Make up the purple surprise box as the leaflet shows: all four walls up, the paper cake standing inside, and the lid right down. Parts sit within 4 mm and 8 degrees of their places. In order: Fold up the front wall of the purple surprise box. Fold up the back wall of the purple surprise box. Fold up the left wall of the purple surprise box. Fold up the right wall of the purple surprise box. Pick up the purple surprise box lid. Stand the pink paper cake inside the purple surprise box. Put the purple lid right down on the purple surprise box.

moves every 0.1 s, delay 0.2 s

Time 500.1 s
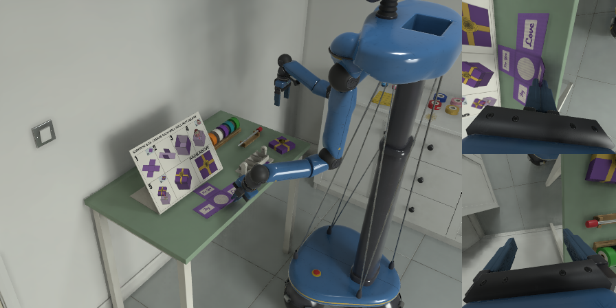C535 R578809812500600500444500417094e637769761 L512829633462586535562552441005e609781641

L498497498491500490500
L498497498491501490500
L498497499492500491500
L498498499492500491500
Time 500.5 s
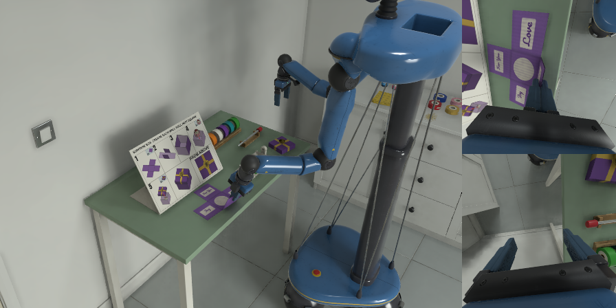C535 R578809812500600500444500417094e637769761 L512828632476594523569533435005e602781639

L498499499492500492500
L498499499493500493500
L499499500494500494500
L498498500495500495500
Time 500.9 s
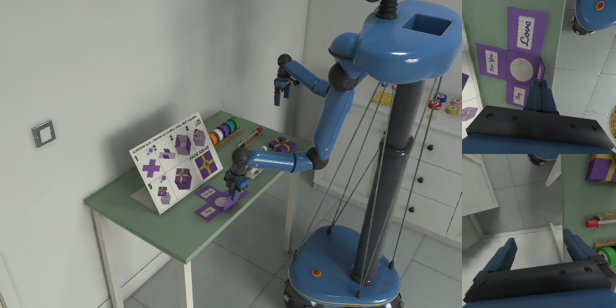C535 R578809812500600500444500417094e637769761 L510827632489599511572515432005e595780639

L499500500497500496500
L500500499498501498500
L500500499499501499500
L499499499500502499500
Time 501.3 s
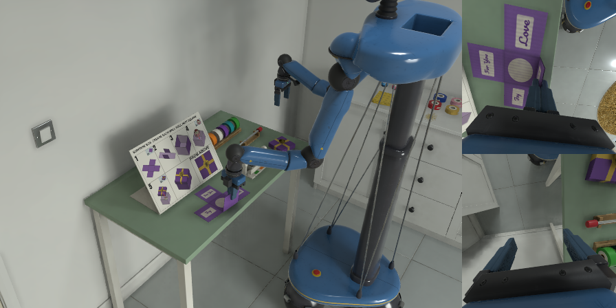C535 R578809812500600500444500417094e637769761 L510827632497600503573504432005e590779639

L499499499500504499500
L499500498499505500500
L498500497499507500500
L497500497500508499500
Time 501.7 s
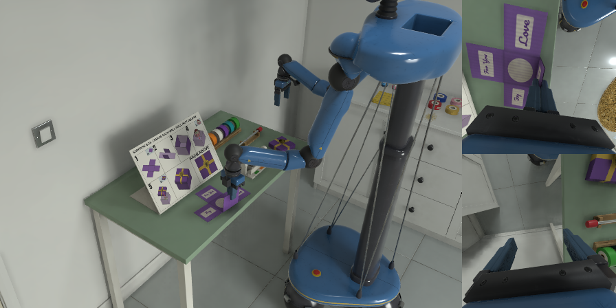C535 R578809812500600500444500417094e637769761 L510826631499600503570503429005e589778639

L497499497500509499500
L497500497499511500500
L496500497499512500500
L496499497500513500500
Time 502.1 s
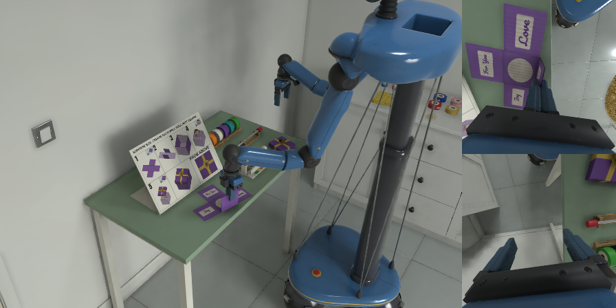C535 R578809812500600500444500417094e637769761 L508826630500600502561502421005e587778639

L496499497500514500500
L495499497499515500500
L494500497499516500500
L494500498500517500500
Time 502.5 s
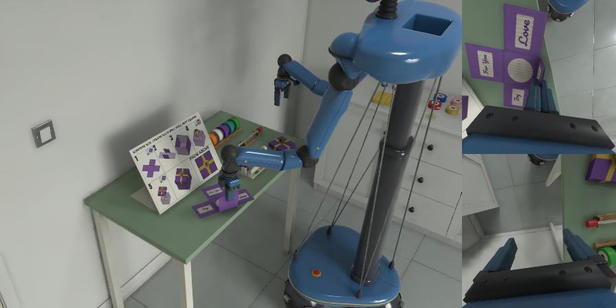C535 R578809812500600500444500417094e637769761 L507826629500600502544501410005e585777638

L494500498500517500500
L493500499500518500500
L493499499499518500500
L493499499499518500500
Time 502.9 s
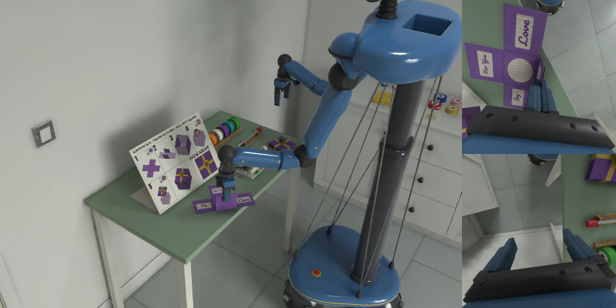C535 R578809812500600500444500417094e637769761 L504827628500600501520501402005e582776638

L493499500500518500500
L494499501500518500500
L494500502500518500500
L493499503500518500500
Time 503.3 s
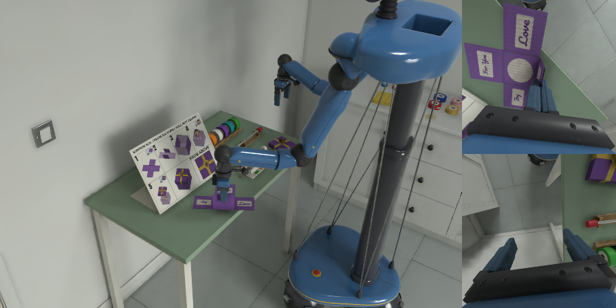C535 R578809812500600500444500417094e637769761 L501826627501600500492500400005e579775637

L493499503500518500500
L494500502500517500500
L495500502500516500500
L495500503500515501500
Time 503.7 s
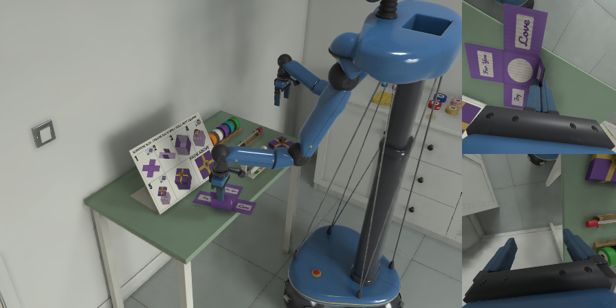C535 R578809812500600500444500417094e637769761 L498826628501600500465500406005e576774638

L495500503500514501500
L495500503500514500500
L495500504500514500500
L496500504500514500500
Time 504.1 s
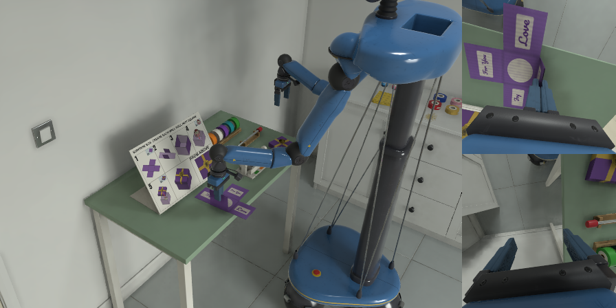C535 R578809812500600500444500417094e637769761 L495826629500600500444500417005e575773638

L496500504500514500500
L496499504500513500500
L496499504500513500500
L496500504500513500500
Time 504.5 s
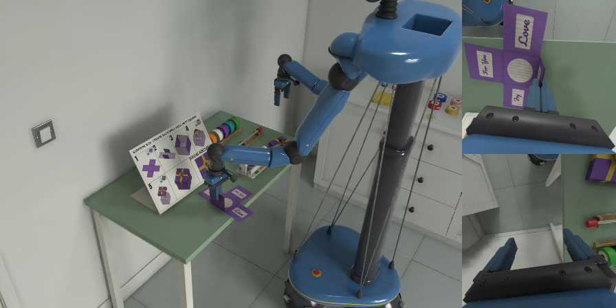C535 R578809812500600500444500417094e637769761 L493827631501600500427500432005e573773638

L497500504500513500500
L498499504500513501500
L498499504500513501500
L498500504500513500500
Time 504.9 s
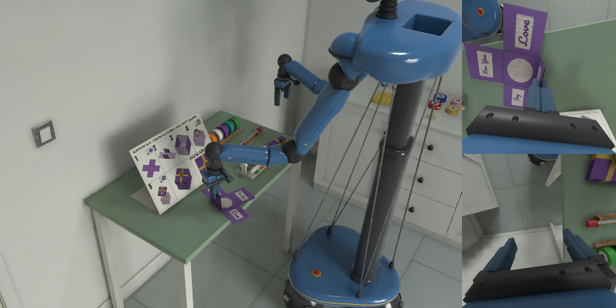C535 R578809812500600500444500417094e637769761 L492826633501600500415500448005e571772639

L498500504500513500500
L498500504500513500500
L499500504500512500500
L499499505500512500500
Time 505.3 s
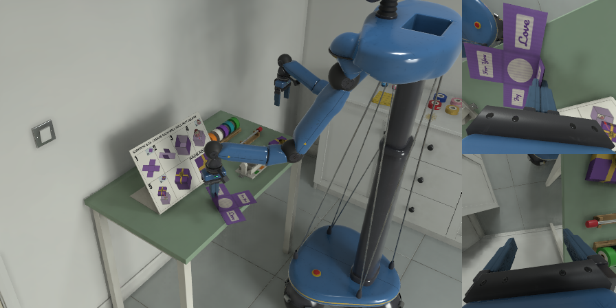C535 R578809812500600500444500417094e637769761 L491826635500600500406500466005e570771639

L500499505500512500500
L500499505500512500500
L500500505500512500500
L499500505500512500500
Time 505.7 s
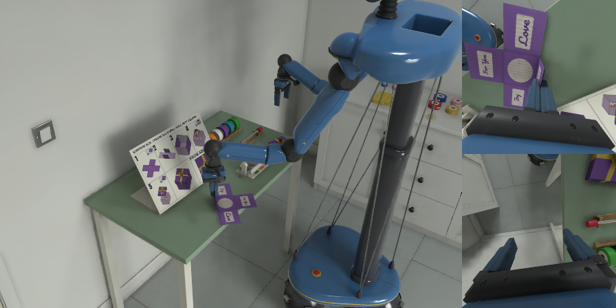C535 R578809812500600500444500417094e637769761 L490826637500600500401500484005e570771640

L500500504500511500500
L500500504500511500500
L501500504500511500500
L500500504500511501500
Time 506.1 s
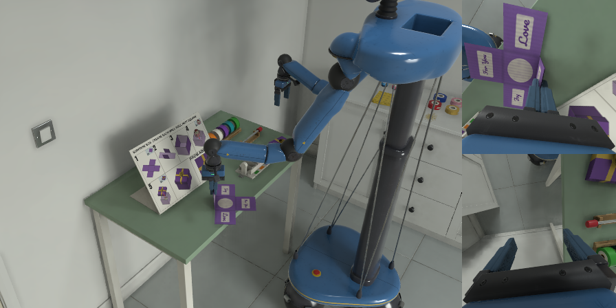C535 R578809812500600500444500417094e637769761 L490826639500600499400500502005e570771641

L500500504500511500500
L501499504500510500500
L501499504500510500500
L500500504500510500500
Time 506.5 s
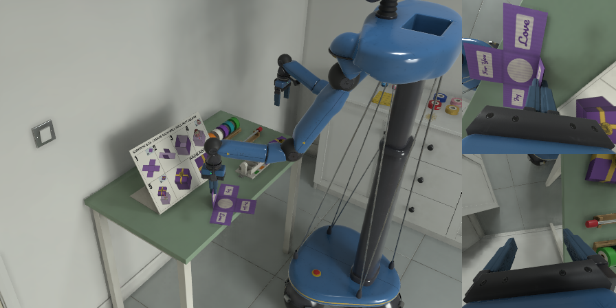C535 R578809812500600500444500417094e637769761 L490827641500600499402500519005e570771641

L500500503500510500500
L501500503500509500500
hold
hold
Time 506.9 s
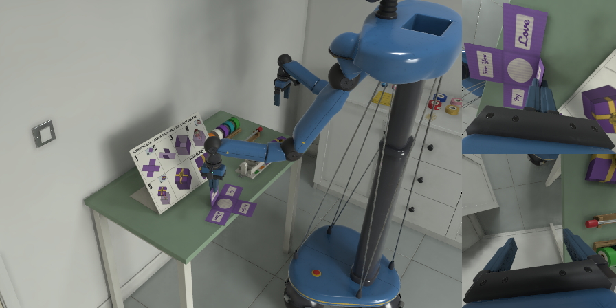C535 R578809812500600500444500417094e637769761 L490826643500600499406500534005e570771642

hold
L501500502500504500500
L501500503500507500500
L500500502500505500500
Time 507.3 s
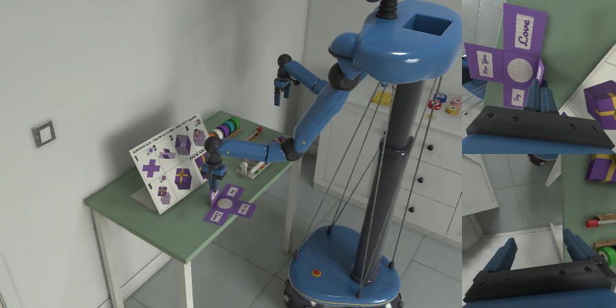C535 R578809812500600500444500417094e637769761 L490826643500600499407500538005e570771642

L500500501
hold
hold
L502500499502500503500
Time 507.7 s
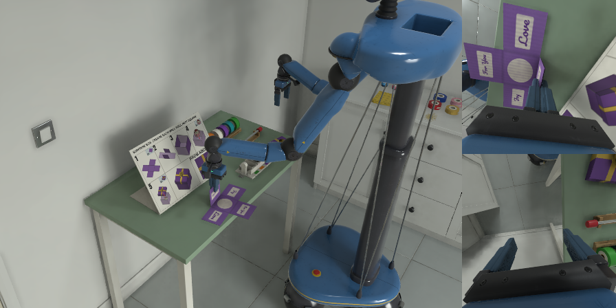C535 R578809812500600500444500417094e637769761 L490827644500600499410500544005e570771642

L504500498503500506500
L506500498504500508500
L506500498505500510500
L506501498505500511500
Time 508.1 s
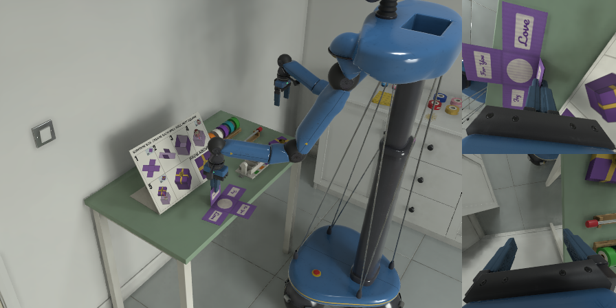C535 R578809812500600500444500417094e637769761 L491827644494600502411494544005e574773642

L506501498505500511500
L506502497506500511500
L506502497506500512500
L507503497506500513500
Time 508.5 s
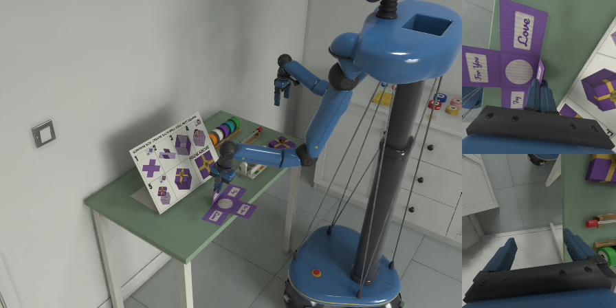C535 R578809812500600500444500417094e637769761 L494827643478597510413476543005e585777641

L506504497507500513500
L506505497507500514500
L505506498507500514500
L506506498507500513500
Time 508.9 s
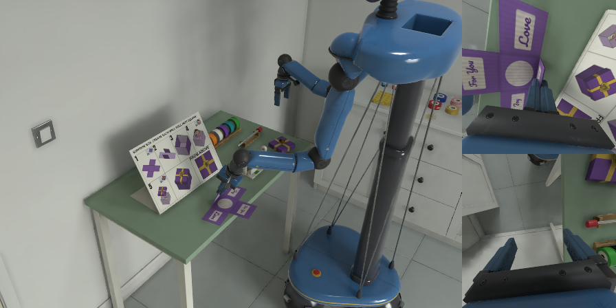C535 R578809812500600500444500417094e637769761 L497828641460589520420455540005e598780640

L505506497506500513500
L505507497506500513500
L505507497506500513500
L504507497506500512500
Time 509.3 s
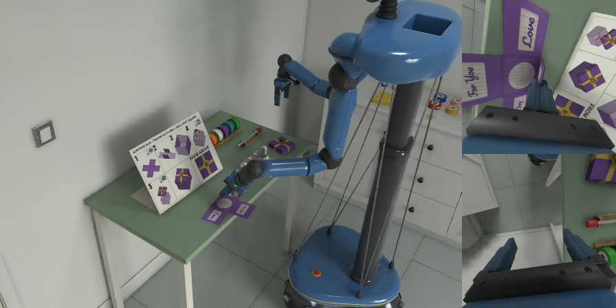C535 R578809812500600500444500417094e637769761 L499830640442577528431436534005e610781641

L505507498506500511500
L505508498505500510500
L504510499504500508500
L503511499504500507500
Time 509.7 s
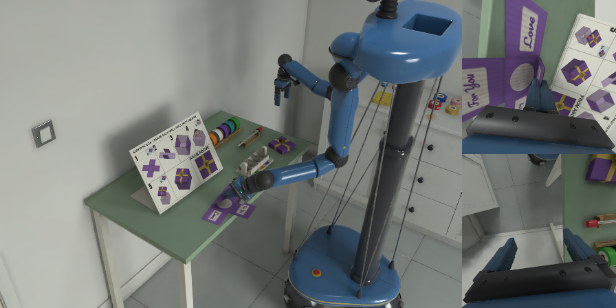C535 R578809812500600500444500417094e637769761 L501831639429561534445421528005e617781643

L503513499503500506500
L502512499502500503500
hold
hold
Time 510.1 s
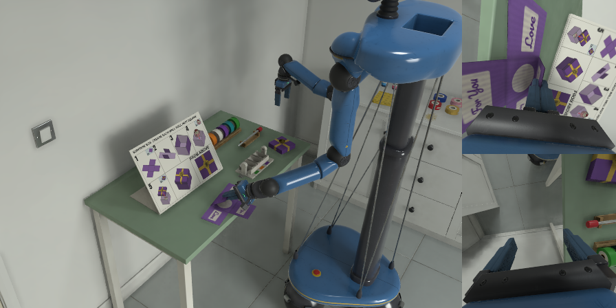C535 R579809812500600500444500417094e637769761 L502831639423551538454414523005e618781644

hold
hold
hold
hold
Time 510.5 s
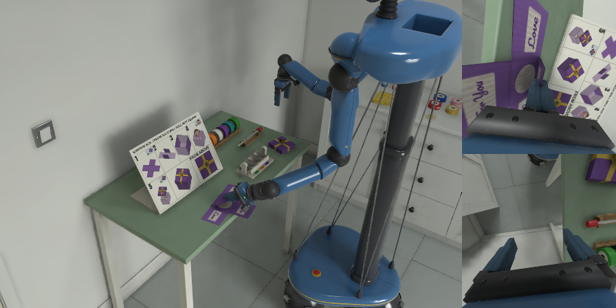C535 R578809812500600500444500417094e637769761 L502833639423551538454414523005e619781645

L498502501498500496500
L497500501497500493500
L496498501496501491500
L496496502495501490500
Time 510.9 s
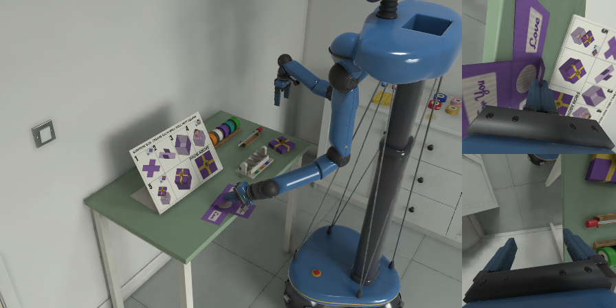C535 R578809812500600500444500417094e637769761 L502833639424554536451416524005e619781644

L497494503494501489500
L497494503494502488500
L496494503494503487500
L495495503494503487500
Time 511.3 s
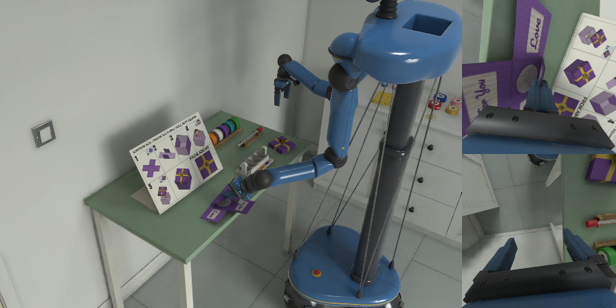C535 R578809812500600500444500417094e637769761 L500831640434568532439427531005e616781643

L495497504493503486500
L494498504492503486500
L493498505492503486500
L493498506492504486500
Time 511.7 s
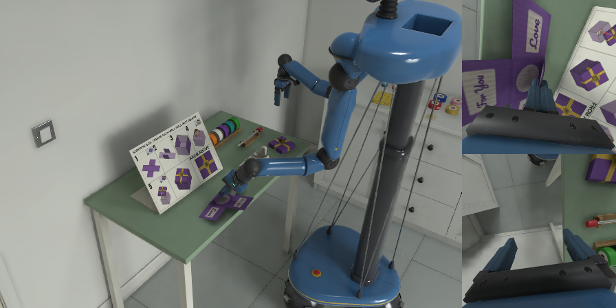C535 R578809812500600500444500417094e637769761 L498829641450582527428443540005e607781641

L493496506492504486500
L494496506492504487500
L495497506492505488500
L495497506493506489500
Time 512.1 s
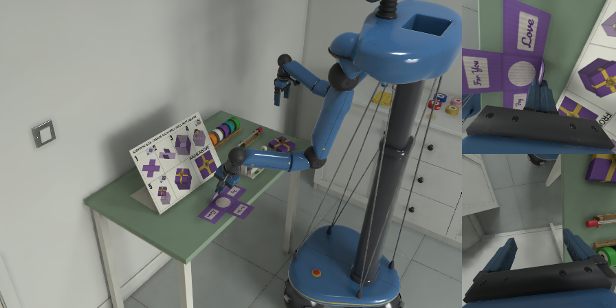C535 R578809812500600500444500417094e637769761 L495828644470594518421465550005e594779640

L495497505493506489500
L496498505493506490500
L497499505493506491500
L498499505494505492500
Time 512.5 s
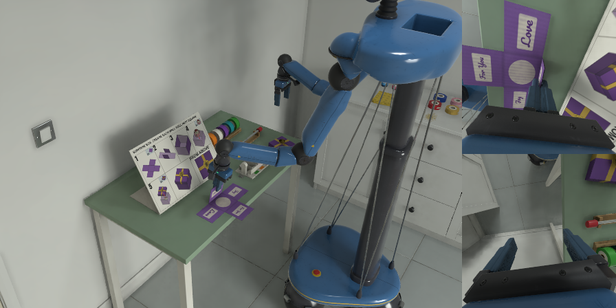C535 R578809812500600500444500417094e637769761 L493827646488599509422485560005e581776641

L498499504495505494500
L498499503495504495540
L499500502497502497500
hold
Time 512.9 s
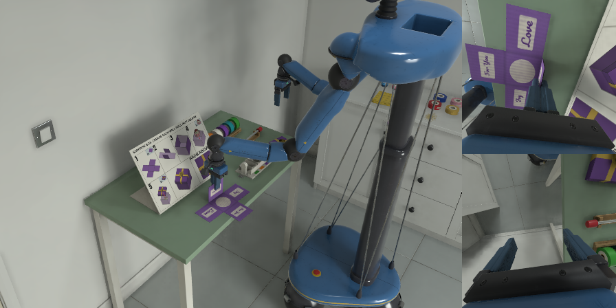C535 R578809812500600500444500417094e637769761 L492827648499600500426499567005e573773643

hold
hold
hold
L500499500
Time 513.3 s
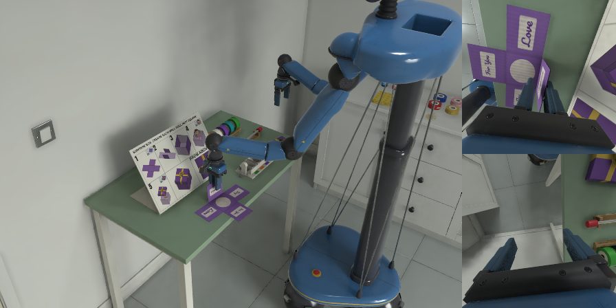C535 R578809812500600500444500417094e637769761 L491827649501600498427502568031e571772644

hold
hold
hold
L499501501498500497492
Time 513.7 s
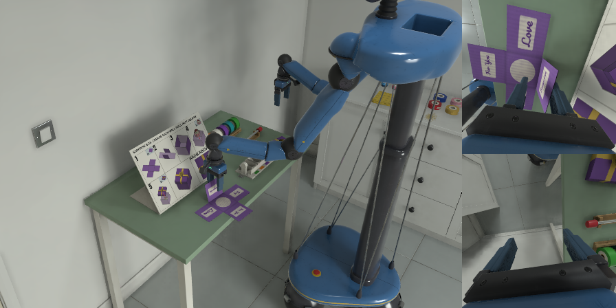C535 R578809812500600500444500417094e637769761 L491826649501600499426502568045e571772644

L498502503495500495481
L497502504493500493500
R500500500 L496502505493500492473
L496501505494501493500
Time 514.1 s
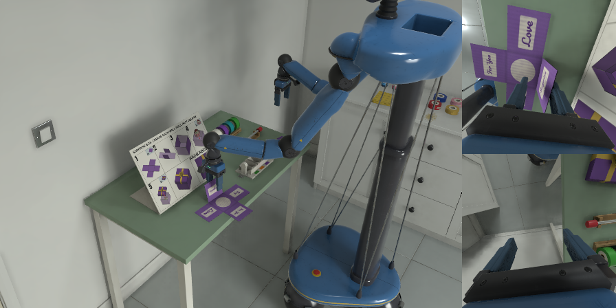C535 R578809812500600500444500417094e637769761 L491827649506600494427509568045e568770645

L498501504495501494500
L499501502497500497500
hold
L501499500500500500500
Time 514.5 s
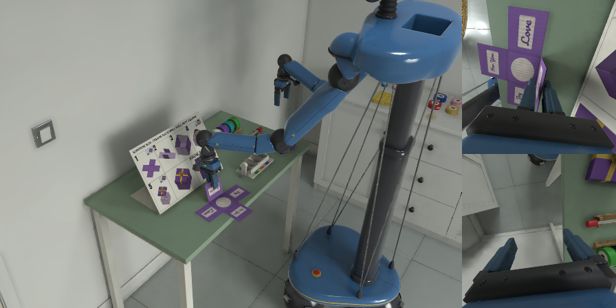C535 R578809812500600500444500417094e637769761 L489828651516598485429522567018e560765649

L501499500500500500482
L500500500
hold
hold
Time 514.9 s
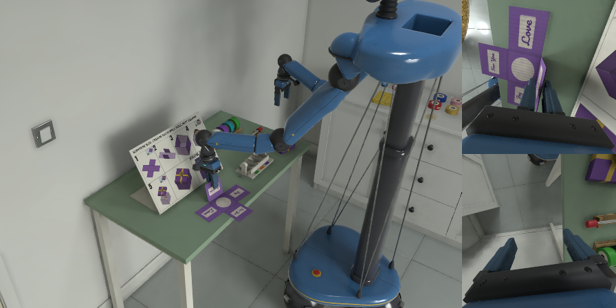C535 R578809812500600500444500417094e637769761 L490828651516597485429522567018e559765649

hold
hold
hold
hold
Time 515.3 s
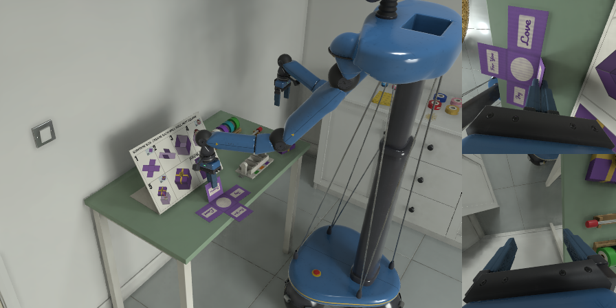C535 R578809812500600500444500417094e637769761 L489828651516597485429522567005e559764649

L502500498502500502500
L503499496504500505500
L504499496506500507500
L505499496507500507500
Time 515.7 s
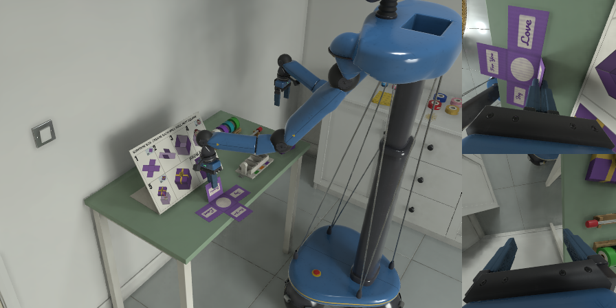C535 R578809812500600500444500417094e637769761 L490828651514598487428519567005e560765648

L505500496508500508500
L504500496508500509500
L505501495509500510500
L506501495509500510500
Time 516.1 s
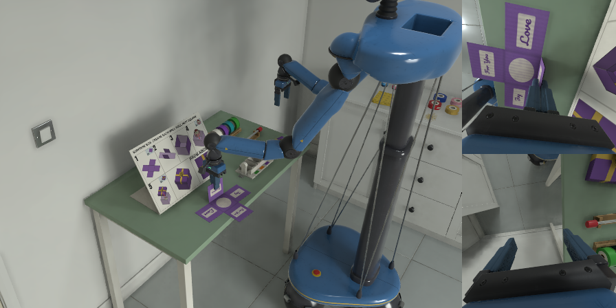C535 R578809812500600500444500417094e637769761 L492827649502600498427503568005e569771645

L506501495509500510500
L506502495510500511500
L506502495510500511500
L506503495510500511500
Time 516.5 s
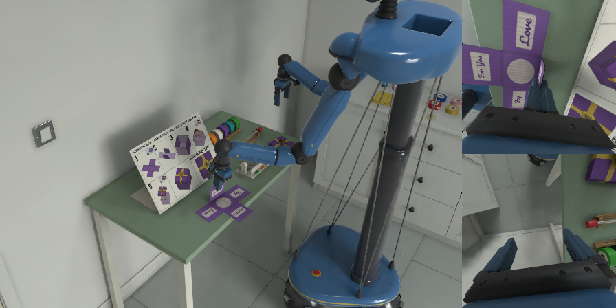C535 R578809812500600500444500417094e637769761 L494828647487598512428482567005e580776641

L506503495510500511500
L506503495510500511500
L505503496510500511500
L505503496510499511500
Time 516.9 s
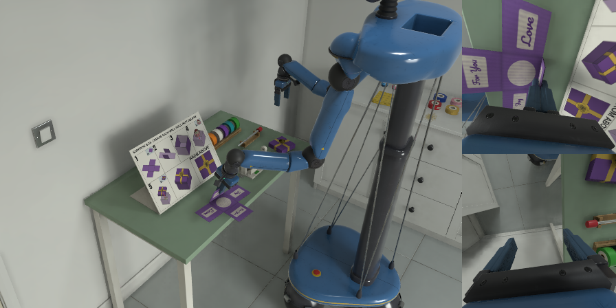C535 R578809812500600500444500417094e637769761 L497829645471592527433460563005e592779639

L505504496509499510500
L504504496508500509500
L503504497508500508500
L503504497507500508500
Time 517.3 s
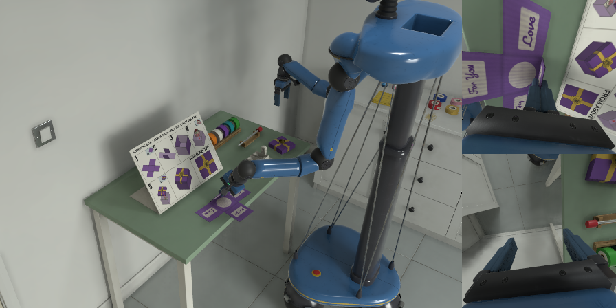C535 R578809812500600500444500417094e637769761 L499830643457581539441441555005e601780639

L503505498506500507500
L502505498505500505514
L502505499501500500511
L502505499496500496515
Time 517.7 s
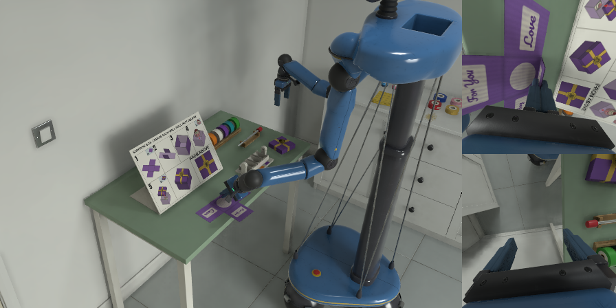C535 R578809812500600500444500417094e637769761 L500831642448571547448429548005e605781640

L504506498494501493500
L505508496493500492519
L504506496492500491500
L504504497492500491503
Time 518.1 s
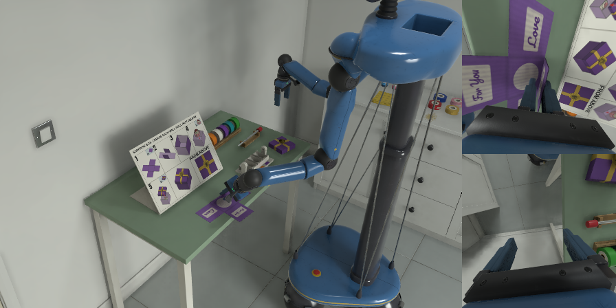C535 R578809812500600500444500417094e637769761 L501832641452576544444435552023e605781640

L504503498492500491500
L503502498491500490503
L503503497490500489500
L504503497490500489503
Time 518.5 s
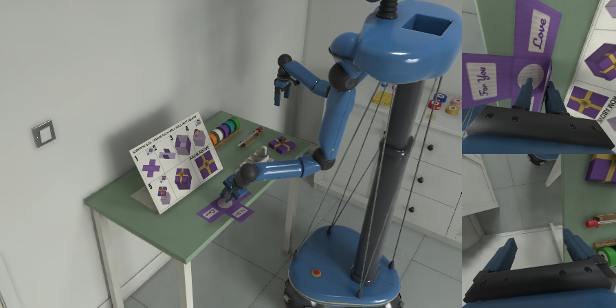C535 R578809812500600500444500417094e637769761 L502833640462586534437449559031e603781639

L504503497490500488500
L504503496489500487500
L504504496489500487500
L504505496489500488503
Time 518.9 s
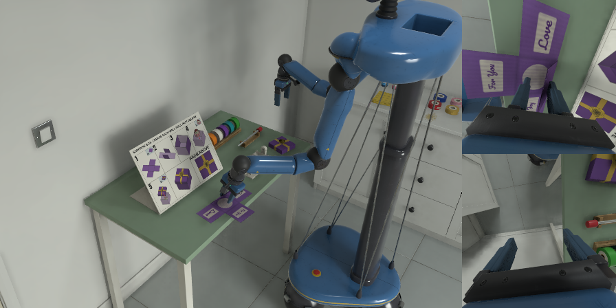C535 R578809812500600500444500417094e637769761 L503833639476595521431468565035e597780639

L505506497490500489500
L505507497492500491500
L505509497493500492500
L506510496494499492500
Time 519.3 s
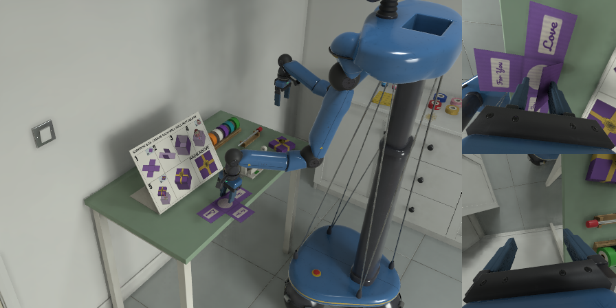C535 R578809812500600500444500417094e637769761 L504833638490599508428487568039e590779640

L506511496495499493500
L506512495495500493500
L506513495495500494500
L506514495495500494500
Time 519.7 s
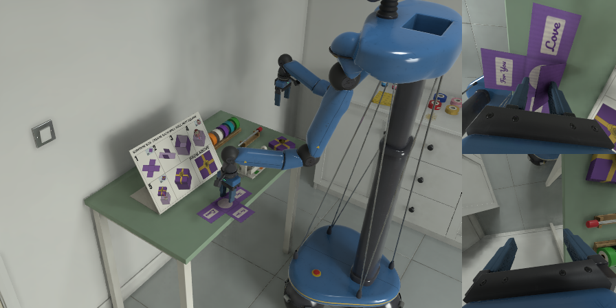C535 R579809812500600500444500417094e637769761 L504833638496600502427495568040e587778640

L506516495
L506517495
hold
hold
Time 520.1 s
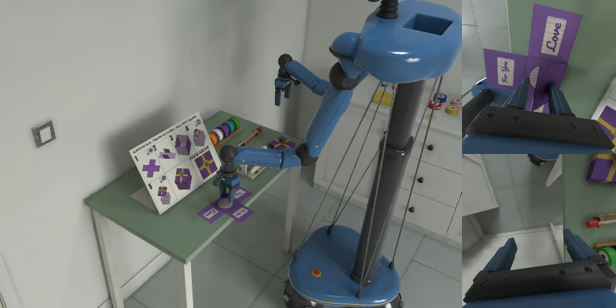C535 R579809812500600500444500417094e637769761 L505833637498600500427499569040e585777640

L506514496
L506512497498500497500
L505509498498500498500
L504507498498500498500
L504504499499500498500
